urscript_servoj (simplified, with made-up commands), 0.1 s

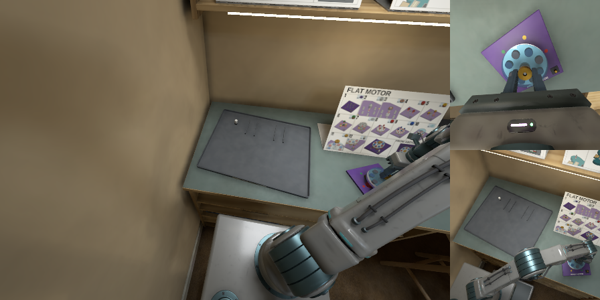R joints 51 39 4 92 -3 49 -44, 427 -421 79, 0 0 -100, -5 -100 0, 28. Torso joints 530. Base. Camera -4 163 683, 59 11 -80, 18 -98 0
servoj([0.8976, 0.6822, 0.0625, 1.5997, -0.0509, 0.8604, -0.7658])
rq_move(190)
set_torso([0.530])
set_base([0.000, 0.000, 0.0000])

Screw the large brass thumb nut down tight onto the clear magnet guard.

servoj([0.8087, 0.6849, -0.0635, 1.5951, 0.0533, 0.8625, -0.3448])
rq_move(212)
set_base([0.000, 0.000, -0.0005])
